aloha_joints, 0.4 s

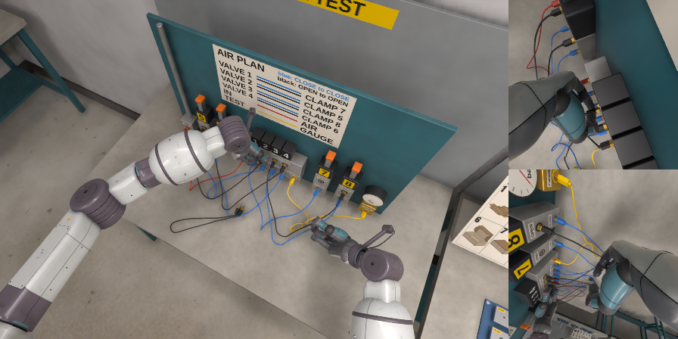R joints 90 57 -52 85 116 -71 118, 826 -261 976, 20 98 -3, 0 -3 -100, 8, tips 24 38 133, 26 78 135, 9 54 93. L joints 108 15 -65 60 64 -91 141, 971 -12 931, 26 -65 -71, 3 -73 68, 0, tips 23 -45 133, 27 -70 137, 9 -56 78. Torso joints 374. Base. Camera 467 -288 1949, 40 25 -88, 48 -87 -3
[1.894, 0.255, -1.127, 1.055, 1.120, -1.585, 2.461, 0.00, 0.023, -0.045, 0.133, 0.027, -0.070, 0.137, 0.009, -0.056, 0.078, 1.571, 0.989, -0.914, 1.477, 2.027, -1.235, 2.063, 0.07, 0.024, 0.038, 0.133, 0.026, 0.078, 0.135, 0.009, 0.054, 0.093, 0.374, 0.000, 0.000, 0.000]

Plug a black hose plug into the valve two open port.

[1.908, 0.242, -1.146, 1.013, 1.134, -1.565, 2.443, 0.00, 0.028, -0.066, 0.121, 0.032, -0.048, 0.122, 0.009, -0.056, 0.078, 1.572, 0.986, -0.915, 1.472, 2.027, -1.236, 2.061, 0.07, 0.024, 0.038, 0.133, 0.026, 0.078, 0.135, 0.009, 0.054, 0.093, 0.374, 0.000, 0.000, 0.000]
